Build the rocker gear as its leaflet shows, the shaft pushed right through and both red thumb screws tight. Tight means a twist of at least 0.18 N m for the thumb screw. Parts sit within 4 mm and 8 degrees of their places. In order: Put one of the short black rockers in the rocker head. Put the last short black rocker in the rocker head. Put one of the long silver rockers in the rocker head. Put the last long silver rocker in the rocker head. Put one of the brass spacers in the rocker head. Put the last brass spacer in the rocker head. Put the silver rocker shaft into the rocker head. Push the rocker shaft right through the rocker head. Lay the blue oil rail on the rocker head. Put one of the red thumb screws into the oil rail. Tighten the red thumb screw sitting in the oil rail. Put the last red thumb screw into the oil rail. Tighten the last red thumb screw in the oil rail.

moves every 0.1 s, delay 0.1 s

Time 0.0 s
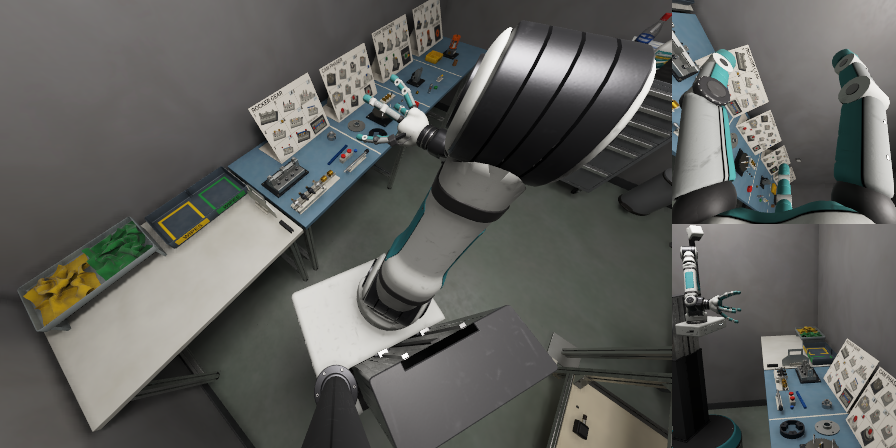C560 R530602401431507572564459565158t500410647i585472647m553573647r447573647l415472647e536528291

hold
B502497503
B507490512
R501500501 B515480524
B523471536
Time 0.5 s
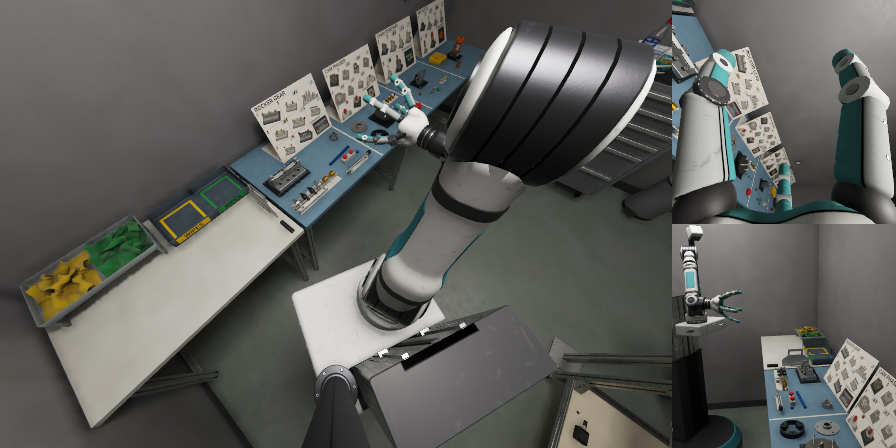C560 R530601401431507572564459565158t500410647i585472647m553573647r447573647l415472647e537528291

B530463546
B535457554
B538453559
B540451563
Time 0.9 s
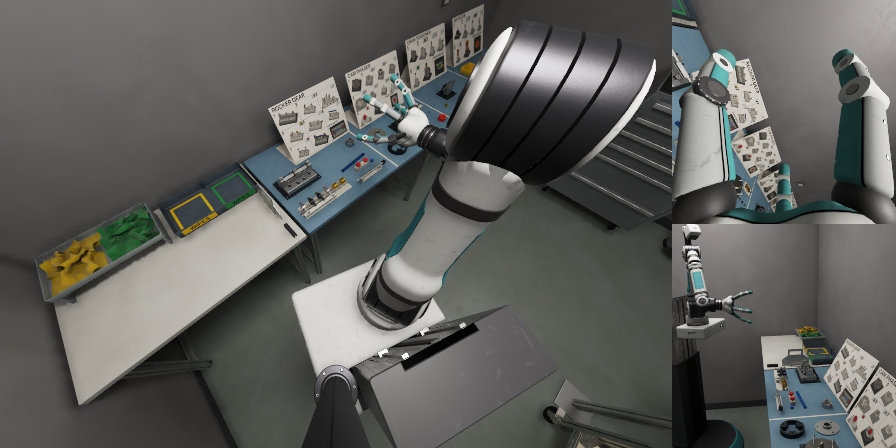C560 R530602401431507572564459565158t500410647i585472647m553573647r447573647l415472647e535528289

B541450564
B540451562
B537455557
B532460550
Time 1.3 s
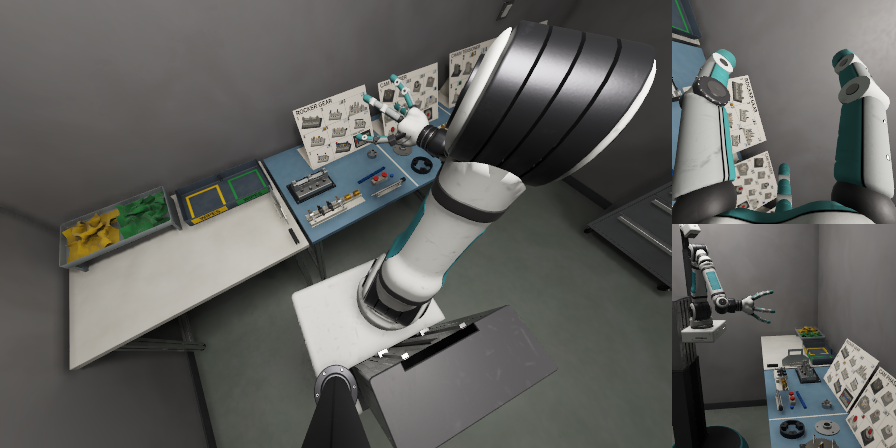C560 R529602401431507572564459565158t500410647i585472647m553573647r447573647l415472647e535528288

B526467542
B519475531
B512485519
B505494508
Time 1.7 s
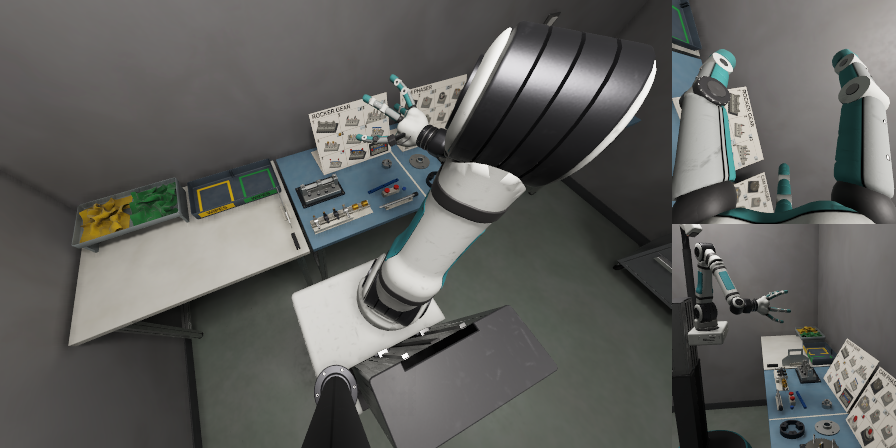C560 R529602400431507572564459565158t500410647i585472647m553573647r447573647l415472647e535528289

hold
hold
hold
hold
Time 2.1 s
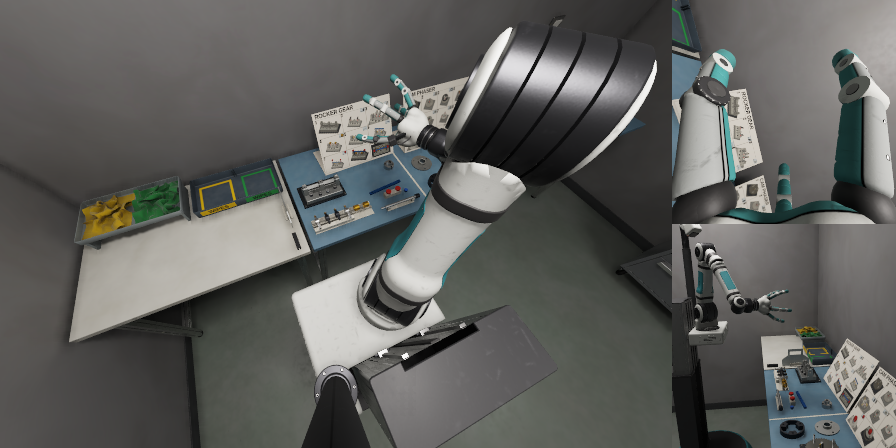C560 R530602401431507572564459565158t500410647i585472647m553573647r447573647l415472647e536528291

hold
hold
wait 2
Ri505498498l495498498
Ri514496493l486496493
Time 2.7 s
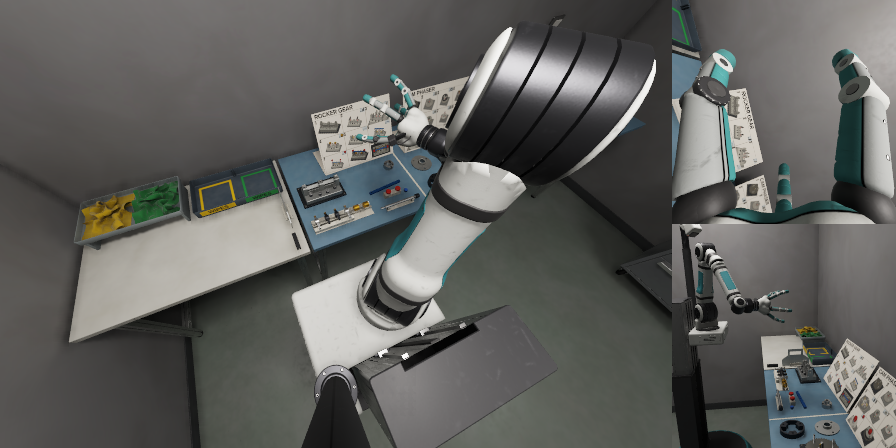C560 R530602401431507572564459565158t500410647i585472647m553573647r447573647l415472647e536528291

Ri518494490l482494490
Ri520494486l480494486
Ri515495489l485495489
Ri510497492l490497492
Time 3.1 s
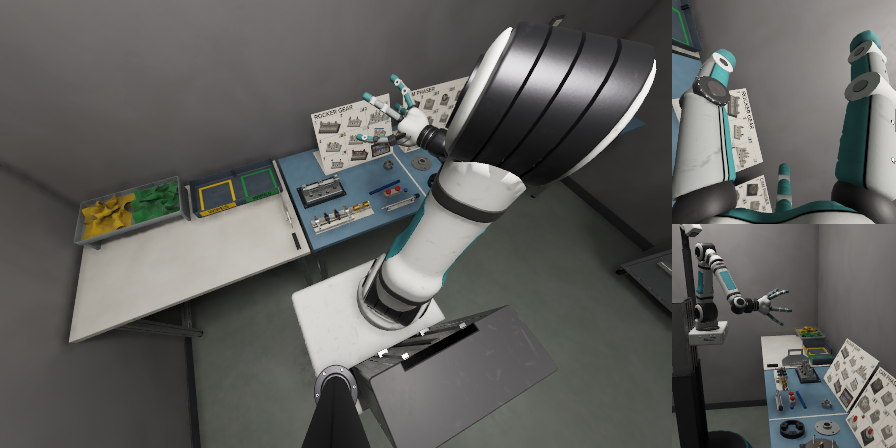C560 R530602401431507572564459565158t500410647i603466637m553573647r447573647l397467637e536528291

hold
hold
R496503499499498498500t500502500m499498500r501498500
R491509498499496496500t500505500m497496500r503496500
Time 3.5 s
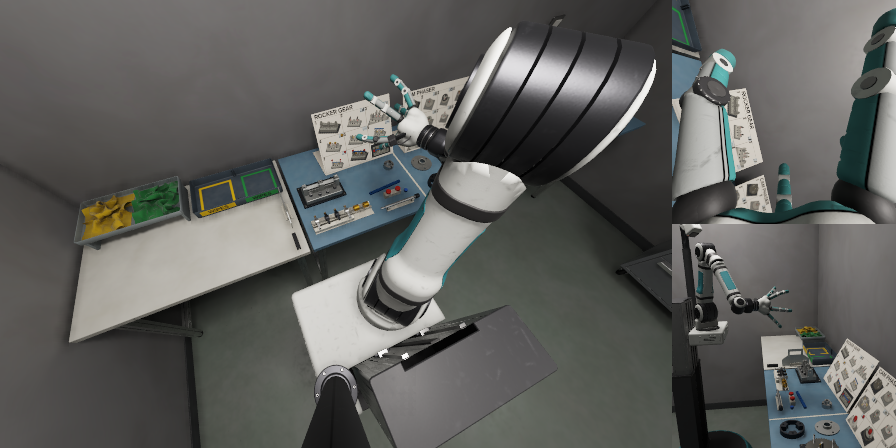C560 R530602401431507572564459565158t500410647i613463629m553573647r447573647l387463629e536528291

R483518496498492492500t500508500m495493500r505493500
R476526494496488488500t500510500m494492500r506492500
R471533492495484484500t500510500m494492500r506492500
R470537489496482482500t500508500m494492500r506492500
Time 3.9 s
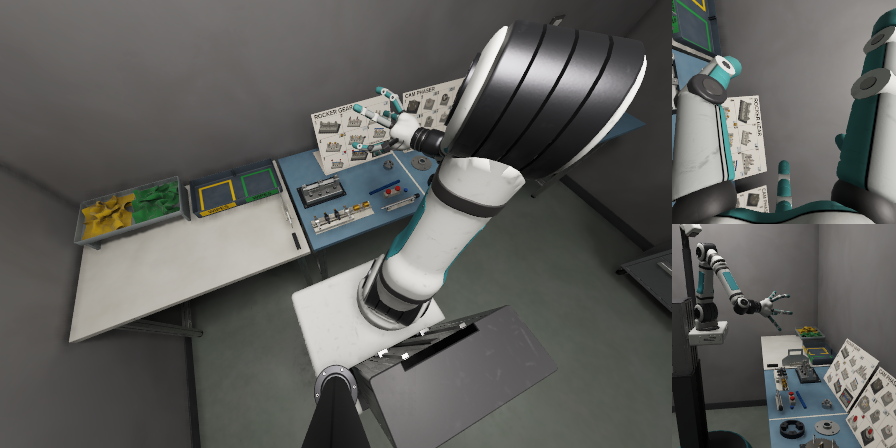C560 R523610399425517564551455573146t500419647i613463629m547565647r453565647l387463629e537528293

R472538486497481481500t500506500m494491500r506491500
R475537485498480481500t500505500m494491500r506491500
R479537484499480481500t500506500m494491500r506491500
R483535485499480481500t500507500m493491500r507491500
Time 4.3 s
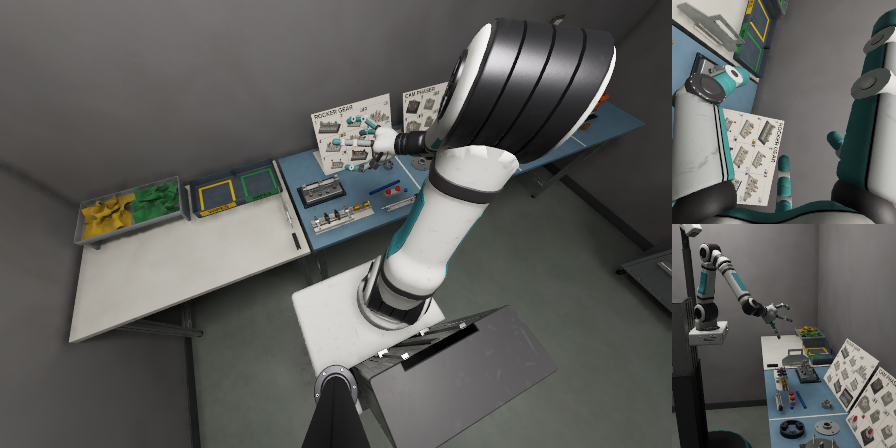C560 R510627393418542540516449584122t500429647i613463629m540555647r460555647l387463629e536530299

R487533485500479481500t500508500m493491500r507491500
R490532485502479482500t500508500m493491500r507491500
R492530486502479483500t500508500m493491500r507491500
R494528488503479483500t500508500m493491499r507491499
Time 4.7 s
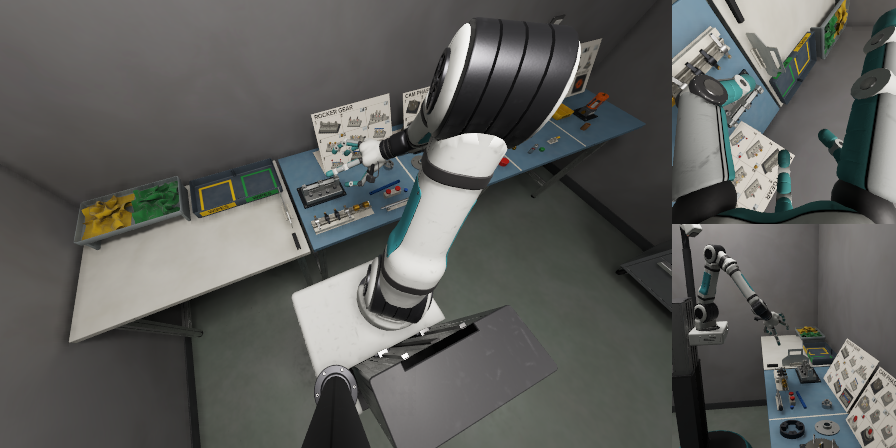C560 R504643386424563516475449582098t500438647i613463629m532544647r468544647l387463629e535531305

R497527490504479483500t500508499m493491494r507491494
R499526492505478483500t500509500m493491491r507491491
R500524494505478484500t500510500m494491488r506491488
R500522496505478485500t500511497m494492491r506491491
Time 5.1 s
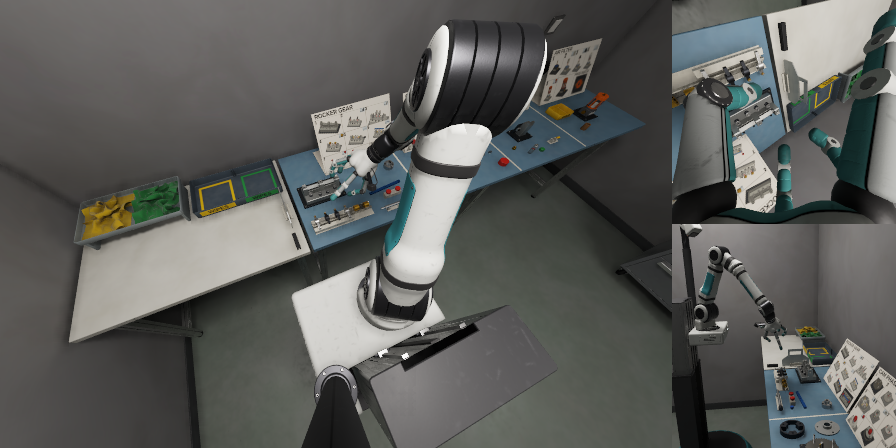C560 R503657381443582497435457562068t500450647i613463629m522531640r478531640l387463629e531534312

R501520499506478486500t500511493m494492495r506492495
R502519501507478486500t500511489m494491498r506491498
R502517503507477487500t500510489m494491499r506492499
R501515505507477487500t500510493m497495500r503495500
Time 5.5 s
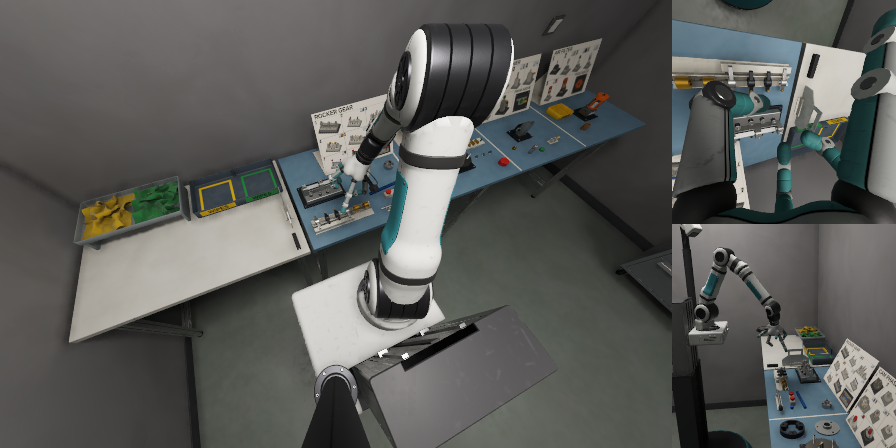C560 R504665380461591490413467537045t500463640i613463629m516522633r484522633l387463629e528535315

R500514507508477488500t500509497m497496500r503496500
R499513510508477489500t500507499m497497500r503497500
R497511512508476489500t500505500
R496510512508477489500t500505500
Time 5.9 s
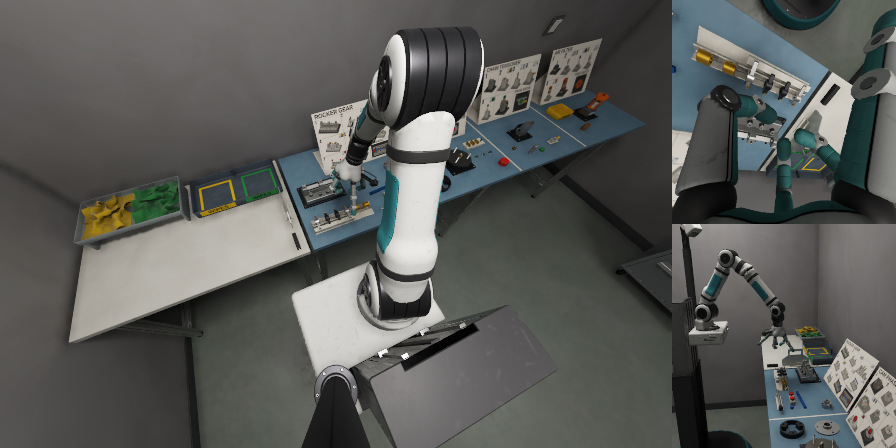C560 R504672384481598490402481500027t500475633i613463629m511516633r489516633l387463629e524538320

R495508512508479491500t500506500m500499500r500499500
R494506511507481493500t500503500
R495503508505486495500t500502498i499500501m499498498r501497498l501500501
R497501505503492497500t500502500i499500500m500500499r500499500l501500500
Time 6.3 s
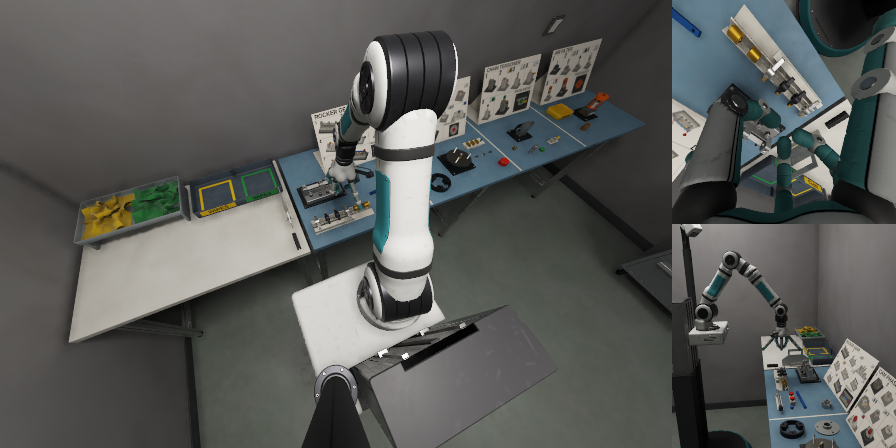C560 R502676390497600497406496467021t500481633i613463629m510514633r490514633l387463629e519540322

Rm500501500r500501500
R501500500i501500499m500501501r500501501l499500499
Ri502499498m500500501l498499498
hold
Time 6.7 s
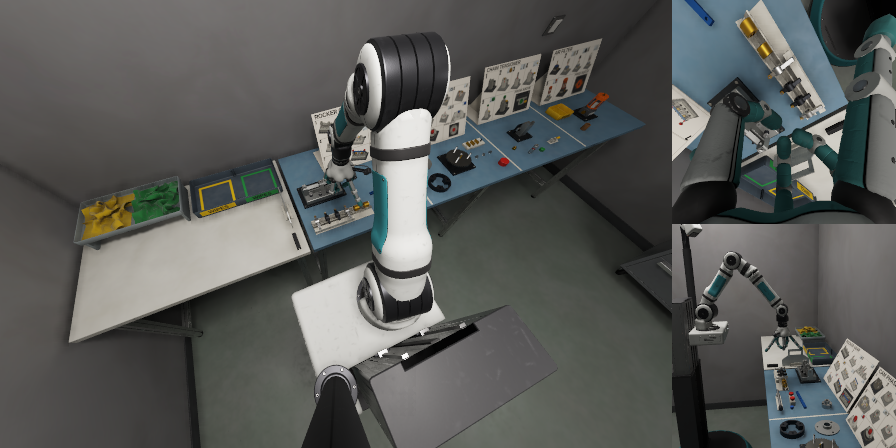C560 R501677391500600500408500461019t500483633i610464632m510514632r490514633l390464632e518540323

Ri504499496l496499496
hold
R502499499
hold
hold
R501499499
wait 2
R501500499
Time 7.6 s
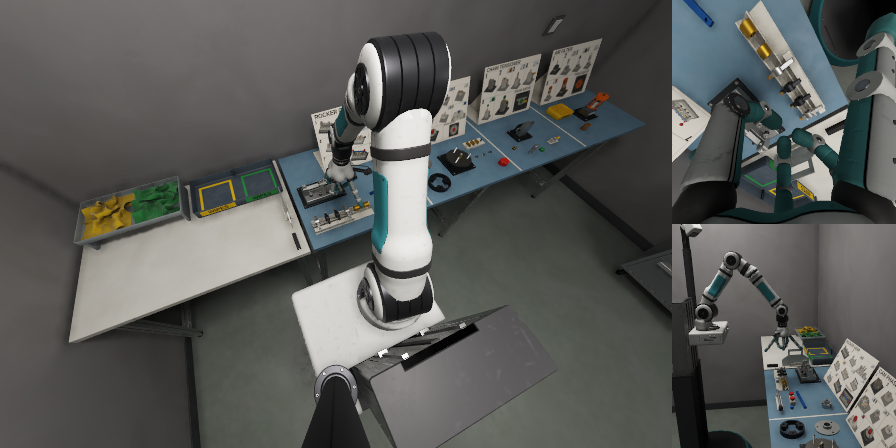C560 R502677391500600500408500461019t500483633i610464631m510514633r490514633l390464631e518540323

R501505499e500506500
R501513499e500514500
R501519499e500520500
R501524499e499523502
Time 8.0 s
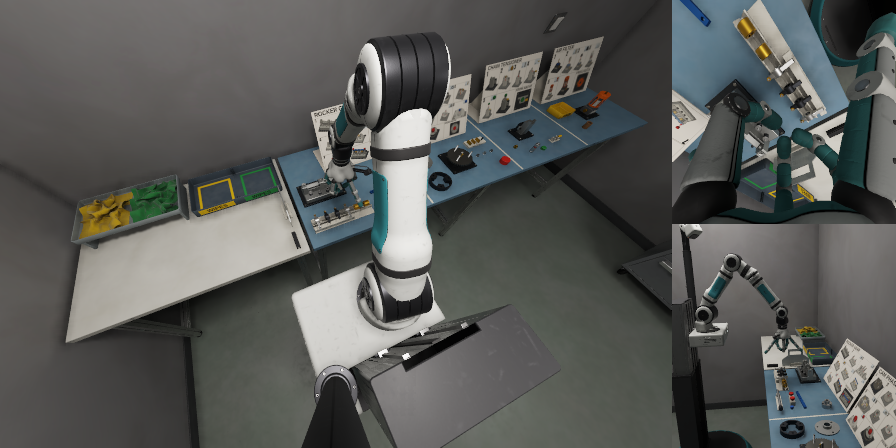C560 R502677391500600500408500461019t500483633i610464631m510514633r490514633l390464631e518539323

R501525499e499524503
R501522499e499522501
R501519500e500521500
R501520500e499521501
